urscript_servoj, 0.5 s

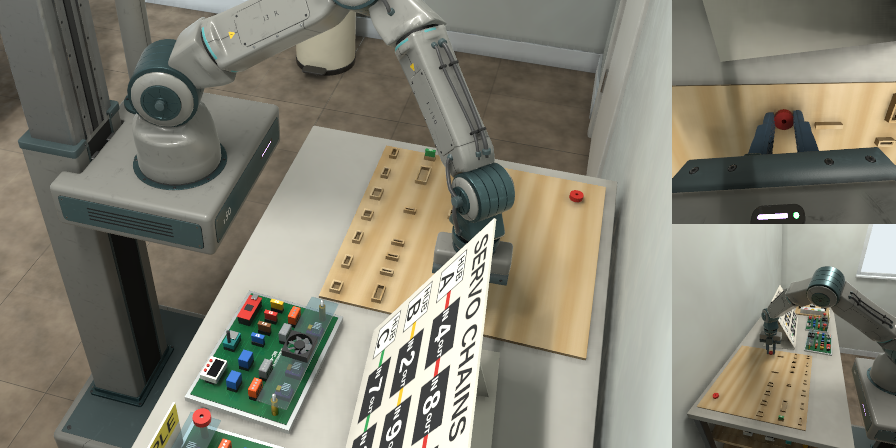R joints -13 53 -42 93 43 51 42, 601 -142 873, 0 0 -100, -100 -5 0, 22. Torso joints 536. Base. Camera 652 -1046 1835, -21 71 -67, 96 28 0
servoj([-0.2240, 0.9223, -0.7264, 1.6198, 0.7437, 0.8938, 0.7289])
rq_move(203)
set_torso([0.536])
set_base([0.000, 0.000, 0.0000])

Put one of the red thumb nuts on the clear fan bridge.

servoj([-0.2346, 0.8849, -0.7414, 1.6309, 0.7197, 0.9143, 0.7266])
rq_move(255)
set_base([0.000, 0.000, -0.0003])
